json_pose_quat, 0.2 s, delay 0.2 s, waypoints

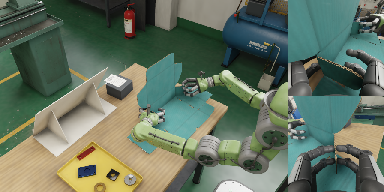R 609 -140 49, 69 66 -28, 67 -74 -7, 1, tips 18 -10 131, 18 8 131, -18 8 131, -18 -10 131. L 635 95 36, 35 -86 -37, -91 -40 7, 44, tips 18 30 131, 18 -30 131, -18 -30 131, -18 30 131. Base. Camera 74 872 1018, 47 -57 -67, -77 -63 0
{"right": {"position": [0.609, -0.140, 0.049], "rotation": [0.242, -0.753, -0.271, -0.548], "gripper": 0.001, "thumb": [0.018, -0.010, 0.131], "index": [0.018, 0.008, 0.131], "middle": [-0.018, 0.008, 0.131], "ring": [-0.018, -0.010, 0.131]}, "left": {"position": [0.635, 0.095, 0.036], "rotation": [0.329, 0.703, -0.436, 0.456], "gripper": 0.044, "thumb": [0.018, 0.030, 0.131], "index": [0.018, -0.030, 0.131], "middle": [-0.018, -0.030, 0.131], "ring": [-0.018, 0.030, 0.131]}, "base": [0.000, 0.000, 0.000]}

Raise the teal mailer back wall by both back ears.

{"right": {"position": [0.609, -0.138, 0.049], "rotation": [0.240, -0.754, -0.270, -0.549], "gripper": 0.011, "thumb": [0.018, -0.016, 0.131], "index": [0.018, 0.015, 0.130], "middle": [-0.018, 0.015, 0.130], "ring": [-0.018, -0.016, 0.130]}, "left": {"middle": [-0.018, -0.030, 0.130]}, "base": [0.000, 0.000, 0.001]}
